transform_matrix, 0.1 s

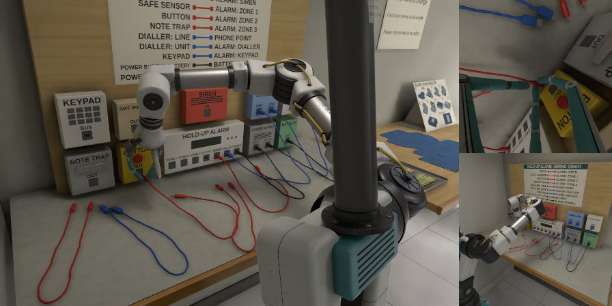R 700 -23 52, 34 -4 -94, 93 -13 34, 15, tips 0 -19 167, 10 5 200, -10 6 201. Base. Camera -79 362 495, 68 -63 -39, -66 -75 5
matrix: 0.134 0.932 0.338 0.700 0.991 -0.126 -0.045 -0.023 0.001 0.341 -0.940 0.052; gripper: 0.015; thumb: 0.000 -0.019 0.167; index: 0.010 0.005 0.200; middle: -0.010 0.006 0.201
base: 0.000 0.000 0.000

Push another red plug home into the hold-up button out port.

matrix: 0.168 0.927 0.335 0.708 0.986 -0.159 -0.056 -0.023 0.002 0.340 -0.940 0.051; gripper: 0.000; index: -0.003 0.003 0.196; middle: 0.004 0.004 0.197
